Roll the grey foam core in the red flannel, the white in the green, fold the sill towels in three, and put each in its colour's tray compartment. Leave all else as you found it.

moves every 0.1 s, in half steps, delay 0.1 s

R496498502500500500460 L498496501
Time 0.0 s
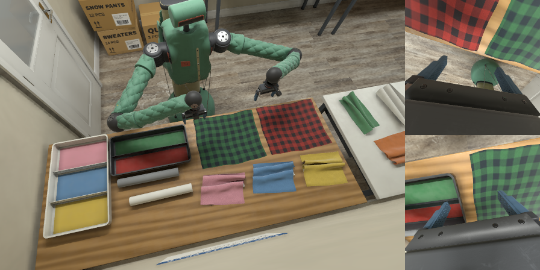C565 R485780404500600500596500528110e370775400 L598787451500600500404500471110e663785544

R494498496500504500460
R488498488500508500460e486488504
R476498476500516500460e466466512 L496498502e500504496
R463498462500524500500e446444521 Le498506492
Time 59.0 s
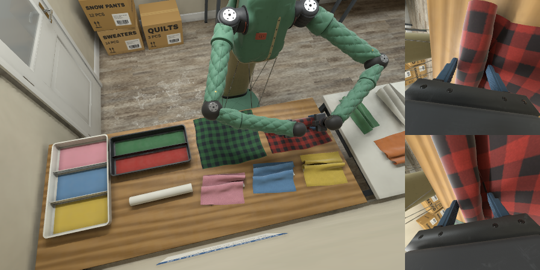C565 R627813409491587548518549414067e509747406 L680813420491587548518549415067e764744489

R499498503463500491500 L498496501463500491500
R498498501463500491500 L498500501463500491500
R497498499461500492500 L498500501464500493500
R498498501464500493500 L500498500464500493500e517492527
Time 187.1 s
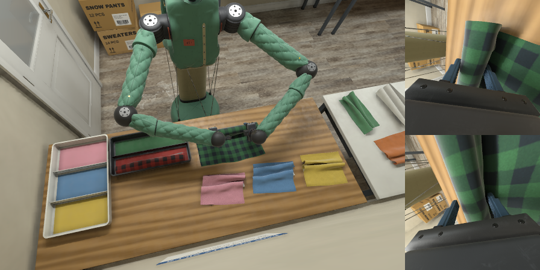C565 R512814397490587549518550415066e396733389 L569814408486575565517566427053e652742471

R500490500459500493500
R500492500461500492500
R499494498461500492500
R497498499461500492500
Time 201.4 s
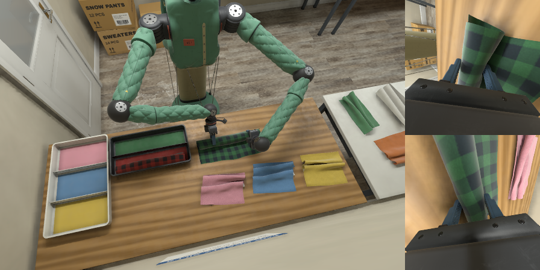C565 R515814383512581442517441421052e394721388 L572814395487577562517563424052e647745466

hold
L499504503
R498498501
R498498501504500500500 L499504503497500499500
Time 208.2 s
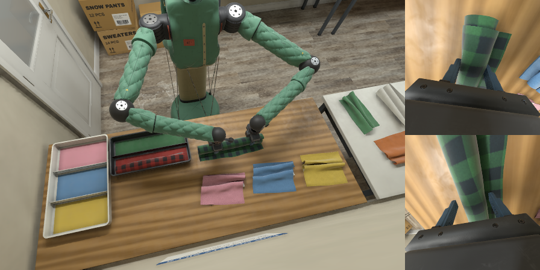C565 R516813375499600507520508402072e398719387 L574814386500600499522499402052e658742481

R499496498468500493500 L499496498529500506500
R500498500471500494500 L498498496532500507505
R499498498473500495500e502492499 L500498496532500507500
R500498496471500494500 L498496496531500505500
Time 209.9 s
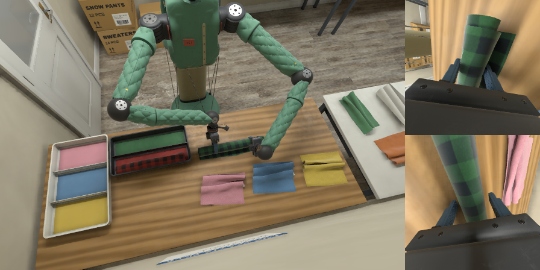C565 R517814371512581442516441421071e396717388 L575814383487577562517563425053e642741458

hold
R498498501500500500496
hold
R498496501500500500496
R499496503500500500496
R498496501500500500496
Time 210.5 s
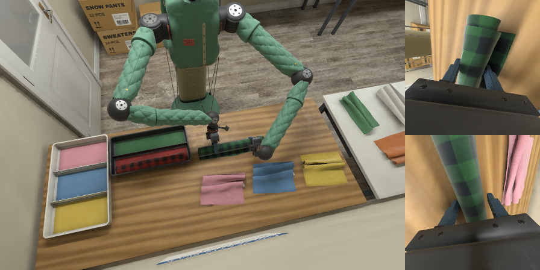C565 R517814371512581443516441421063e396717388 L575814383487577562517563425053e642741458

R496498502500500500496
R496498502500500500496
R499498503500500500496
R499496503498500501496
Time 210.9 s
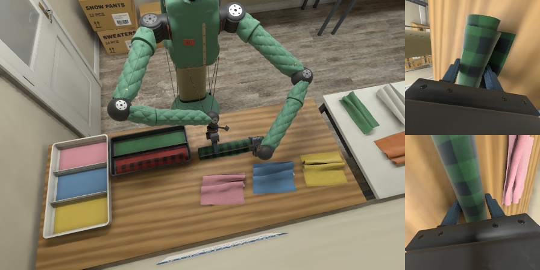C565 R517814371512581443517441421057e396717388 L575814383487577562517563425053e642741458

R498496501497500499496
R498496501499500498496
L498496501501500502500
R498498501500500500496
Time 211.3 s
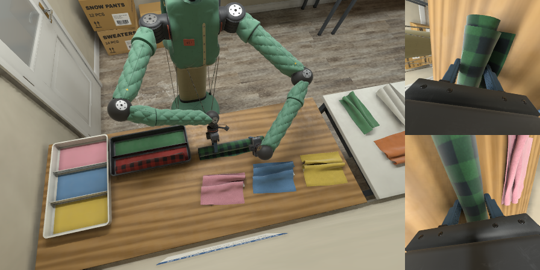C565 R517814371512581442516441421053e396717388 L575814383487577562517563424053e642741458

hold
hold
L497496504500500500519
hold
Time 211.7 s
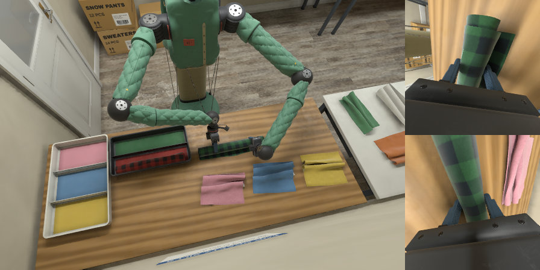C565 R517814370512581442517441421053e396717388 L575814383487577562517563425053e642742458

hold
hold
R498498501
R498498501504500500500 L499506503497502499500
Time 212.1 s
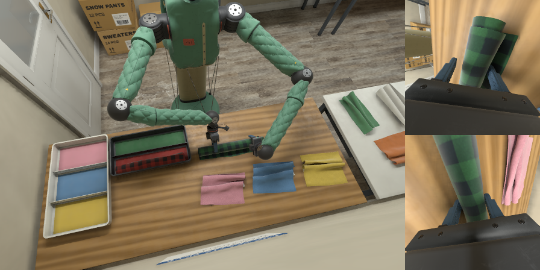C565 R517814371512581442516441421053e396717388 L574813383487577562517563424070e642741458

R498496501510500502500 L498506501493502499500
R498498501515498504500 L498504501488500497500
R500498500522498505500 L499502498480500496500
R499498498529500506505 L500498496473500495500
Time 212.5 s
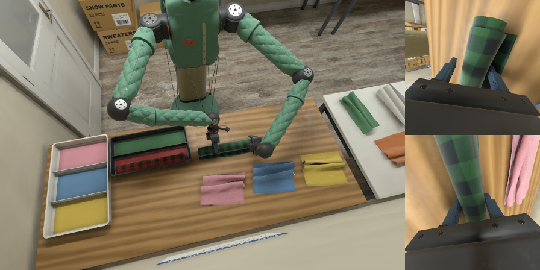C565 R517814370511585449517448417053e396716388 L574813382488581557518558421071e643741459

R498496501532500507500 L499494494468500493500
R497496499532498507500 L498492496465500492500
R499496498531498505500e510498498 L498492496464500493500
R499498498531500505500e516502497 L498494496465500492500e518490520
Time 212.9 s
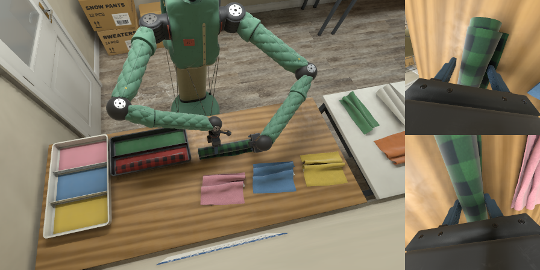C565 R517814370506596471520471407052e396714388 L575813381493594534520535408072e649738466

R499498498529500506500 L498496496471498494500
R499496498529500506500 L498494496471500494500
R497498499532500507500 L499498498471500494500
R497496499531500505500 L499496498471500494500
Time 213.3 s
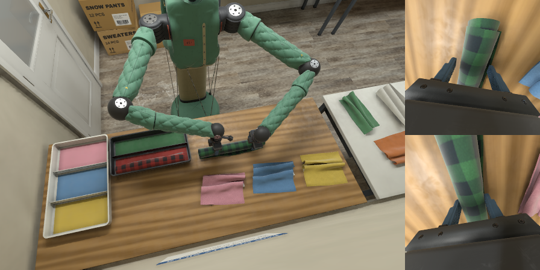C565 R518814369502599490521489403052e398714387 L575813380497599516521516404072e653736470

R499498498529500506500 L501496497468500493500
R499498498529500506500 L499498498466500494500
R499498498529500506500 L499496498469500495500
R499498498531500505500 L497498499471500494500e507502515
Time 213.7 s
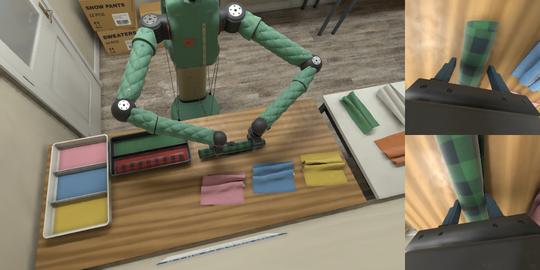C565 R518814369497599514520514403053e402718387 L575812379502600491522491403072e658736478

R499498498531500505500 L497498499472500493500
R498498496531500505500 L498500496470500492500
R497500499529500506500 L498502496468500493500
R499498498529500506500 L500500496464500493500
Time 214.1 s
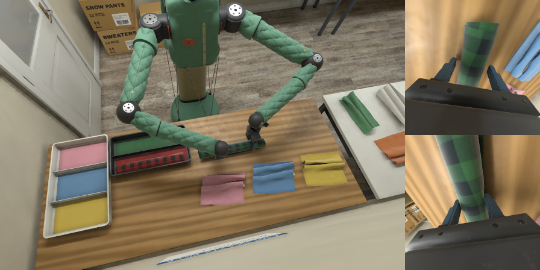C565 R518814368493593535519536409053e407723386 L575813379507595470520470407072e660737483

R499498498530500508500 L500500496464500493500
R497498499532500507500 L498500496468500493500e505516515
R497498499529500506505 L498498496473500495500
R496498497524500504500 L498498496478500495500
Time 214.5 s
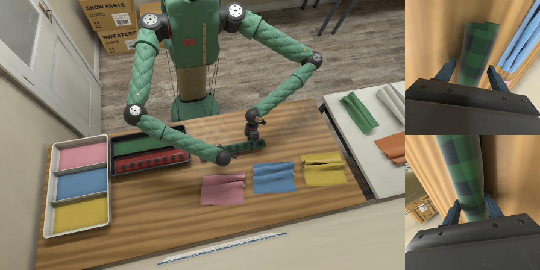C565 R518813367490584553517554417053e412727386 L576813378511587452519450415072e661739487

R498498501517500503500 L499500498483500497500e498528510
R498498501510500502500 L497498499490500498500e495524504
Le495516498
L497500499
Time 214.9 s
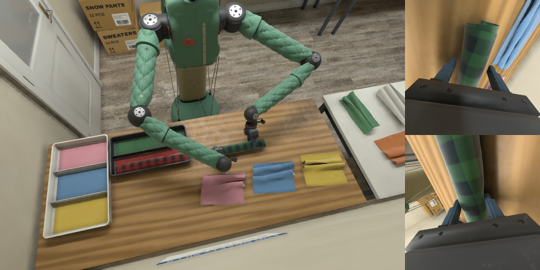C565 R518813367488578562516563424053e416731387 L576813377512581443518442420072e662743490

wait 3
L498500501500500500496
hold
L497500499500500500496
L497500499497500499496
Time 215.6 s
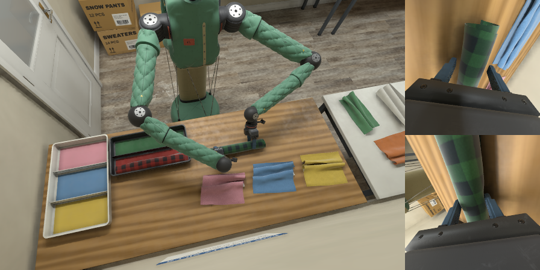C565 R518813367488578562516563424053e416731387 L576813377512582444518442420068e662743490

hold
L499496503500500500496
L499496503
L498496501500500500496
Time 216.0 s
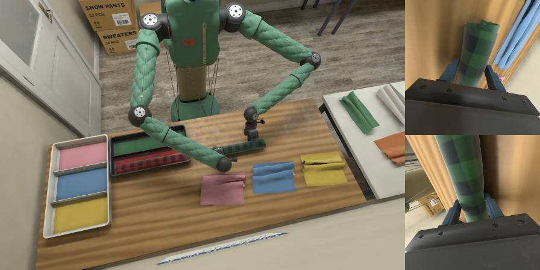C565 R518813367488578562516563424053e416731387 L576814377512581443518442421060e662743490

hold
L496496502500500500496
hold
L498496501500500500496
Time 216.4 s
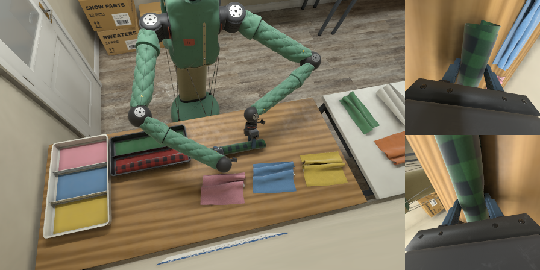C565 R518813367488578562516563424053e416731387 L576814377512581443518442420054e662743490

hold
L498498501500500500496
hold
hold
R497498504500498500519 L497496504
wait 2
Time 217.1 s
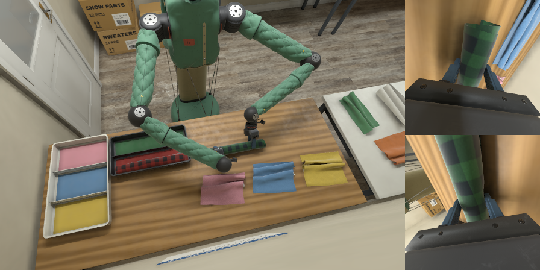C565 R518813367488578562516563424055e416731387 L576814377512581443518442420053e662743490

hold
R499502498 L497498499500500500505
R499502498495502498500 L497498499503500501500
R498500496490502498500 L497498499507500501500
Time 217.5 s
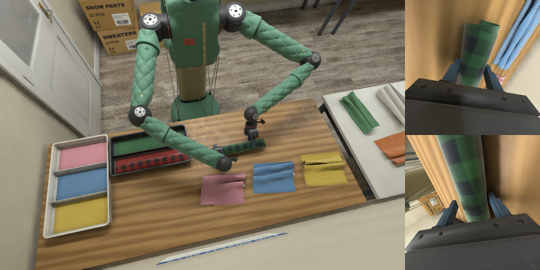C565 R518813367487577562516563424071e416731387 L576814377512582443518442420053e662743490

R497498495482500495500 L499498498517500503500
R499496494475500494500 L499500498524500504500
R497492495468500493500e485470496 L499498498529500506500
R498490496466500494500 L499498498534500506500e483486459
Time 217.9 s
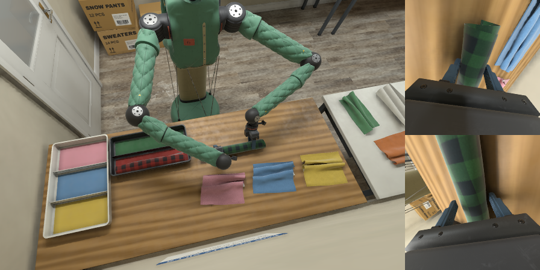C565 R518813366490585551517552416072e412726386 L576814376510588454519453414053e661741486

R500488496464500493500 L499500498536500507500e479486455
R502492495464500493500 L499500498538500506500e476490454
R503494496463500491500 L499500498536500507500e476498454
R501496497463500491500 L499502498537500509500e474500453
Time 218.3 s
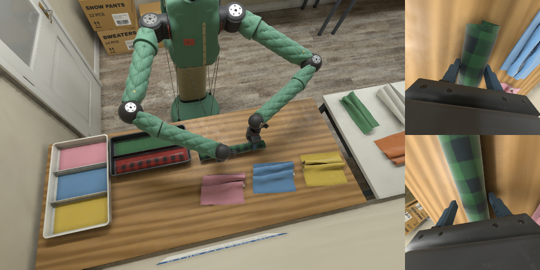C565 R519812365494595531519532407072e407720386 L576814376506596474521473406053e659738481

R501496497464500493500 L497502499537500509500
R505494497466500494500 L498500501536500507505
R509498500466500494500 L498502501538500506500
R512496501470500492500 L499502498536500507500
